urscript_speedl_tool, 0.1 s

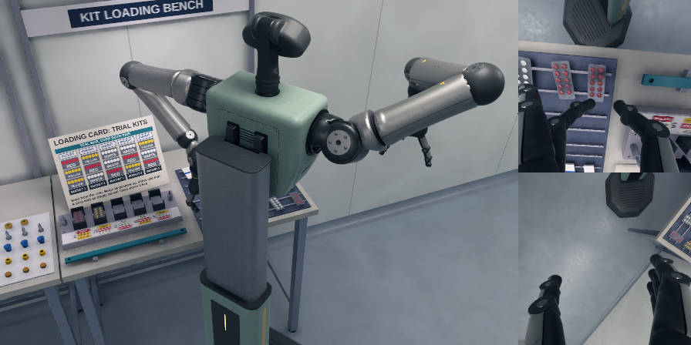R 489 913 1320, 0 100 0, -83 0 56, 126, tips 0 -75 145, 23 74 147, 0 74 147, -23 74 147. L -205 1233 1419, 0 100 0, -93 0 -37, 26, tips 0 23 145, 23 -98 133, 0 -21 146, -23 -103 129. Base. Camera 1312, 1 60 80, 100 -1 0

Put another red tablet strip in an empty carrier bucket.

speedl(in_tool([-0.004, -0.005, 0.002, 0.00, 0.00, 0.00]), a=5) # right
rq_move(0) # right
set_thumb([0.000, 0.000, 0.000]) # right
set_index([0.000, 0.000, 0.000]) # right
set_middle([0.000, 0.000, 0.000]) # right
set_ring([0.000, 0.000, 0.000]) # right
speedl(in_tool([0.026, -0.051, 0.070, 0.00, 0.00, 0.00]), a=5) # left
rq_move(201) # left
set_thumb([0.000, 0.000, 0.000]) # left
set_index([0.000, 0.000, 0.000]) # left
set_middle([0.000, 0.000, 0.000]) # left
set_ring([0.000, 0.000, 0.000]) # left
set_base([0.000, 0.000, 0.00])
